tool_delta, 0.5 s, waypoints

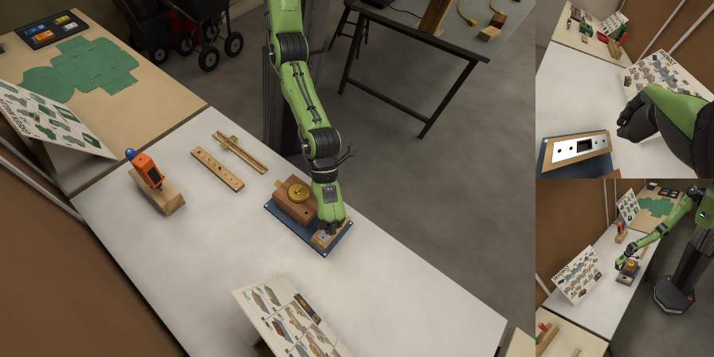R 164 666 290, 2 100 -9, 17 -9 -98, 1, tips 15 38 125, 23 54 125, 6 55 125, -10 42 62. Base. Camera 806, 0 84 54, 100 -1 0

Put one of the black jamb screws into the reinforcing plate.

R500498530500500500499t500503499i499498499m500499499r500500500 B500500500
